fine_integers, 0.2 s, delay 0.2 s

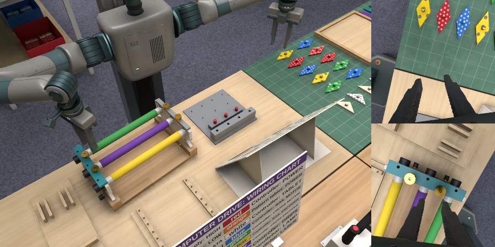R 487 -386 1067, 0 0 -100, -92 -39 0, 35. L 397 498 1060, 0 0 -100, 87 50 0, 45. Base. Camera 1224 -379 1902, -58 28 -76, 49 87 -6
48662,-38649,106655,26202,-17296,-8,3521,39698,49769,105997,-15740,-27162,15,4530,0,0,0

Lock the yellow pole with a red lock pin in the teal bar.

48905,-28552,106548,28489,-13294,64,3521,39725,49827,105963,-15742,-27167,34,4530,1,21,4
